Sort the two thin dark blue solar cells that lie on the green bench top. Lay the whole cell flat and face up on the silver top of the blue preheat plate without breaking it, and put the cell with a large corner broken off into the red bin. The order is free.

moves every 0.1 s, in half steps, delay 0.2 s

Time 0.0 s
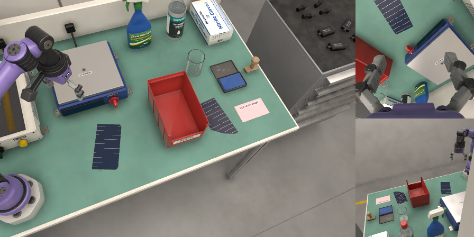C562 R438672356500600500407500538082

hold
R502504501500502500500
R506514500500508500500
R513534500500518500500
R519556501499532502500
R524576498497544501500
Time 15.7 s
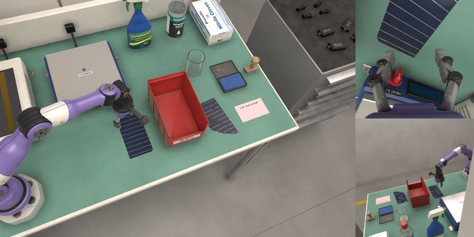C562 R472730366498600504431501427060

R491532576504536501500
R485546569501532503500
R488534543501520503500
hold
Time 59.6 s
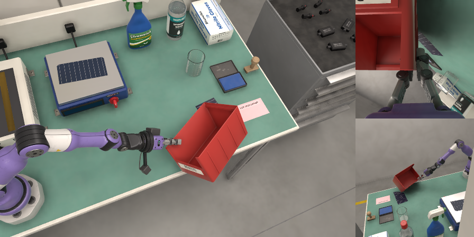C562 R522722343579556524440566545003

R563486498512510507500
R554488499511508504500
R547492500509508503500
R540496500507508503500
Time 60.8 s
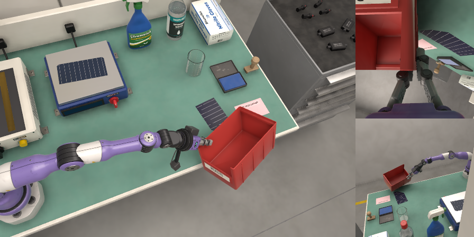C562 R544720343573564524437548561003

hold
R504498500
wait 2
R502498501
hold
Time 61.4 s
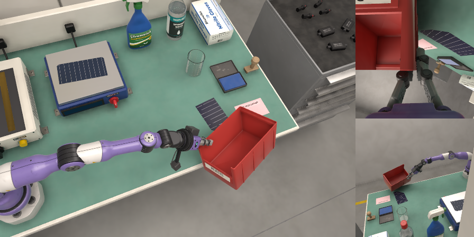C562 R544720342573564524437548561003

R502500501500500496500
R504504501
R504508501
R502510501
R503510499
R503510499
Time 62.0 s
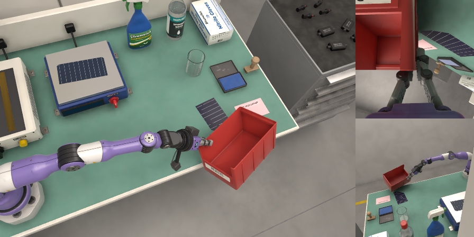C562 R545721343573564524438548561003

R503508499
hold
R500502500
hold
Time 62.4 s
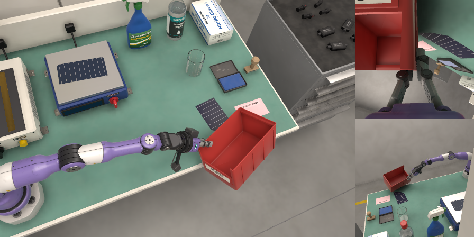C562 R545723342574562525438549562003

hold
R497498503497500501500
R493496506
R492496510497500501500
R492498510
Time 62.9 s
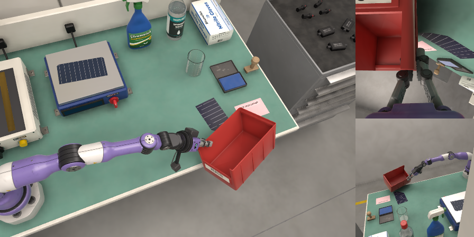C562 R544723343574563524438549562003

R490498509502498501500
R488496508
R491498507501500503500
R490498509
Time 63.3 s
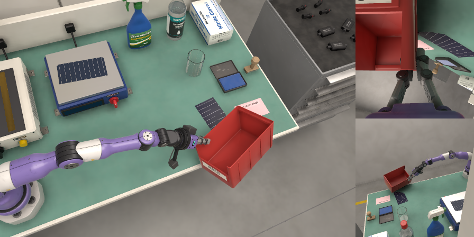C562 R542722345573564525437547562003

R488500510501498503500
R483498511
R482498513499496502500
R482498513499496502500
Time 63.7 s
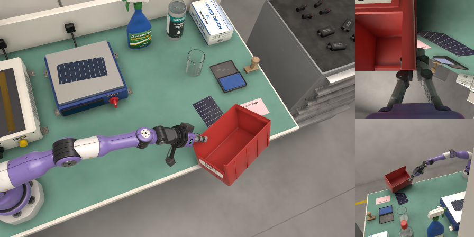C562 R540722347572565526437545563003

R482498513501498503500
R483500511501498503500
R483500511499496502500
R483500511500496500500
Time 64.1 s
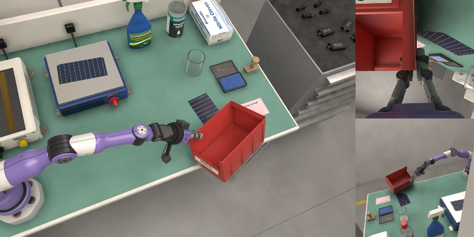C562 R536722349570566527435544562003

R482498513499496502500
R483498511499496502500
R489500507
hold
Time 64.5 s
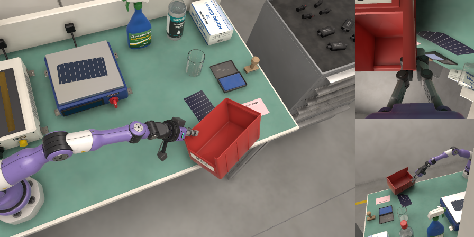C562 R532722352569566529433543561003

hold
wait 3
R498500499
hold
R498500499
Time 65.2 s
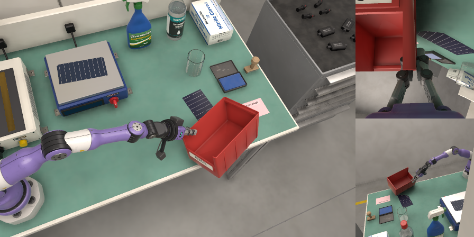C562 R532722352569566530433543561003

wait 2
R505500491498490499500
R513500481496482499500
R515502478497478497500
R514502480497478497500
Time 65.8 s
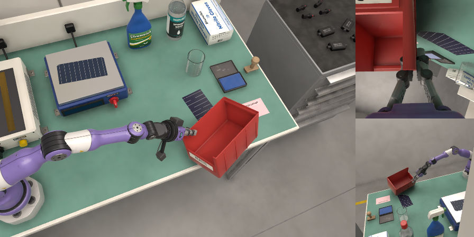C562 R532722351568566533430543557003

R513502481495478496500
R511502483495478496500
R503502486498480499500
R494500487498482499500
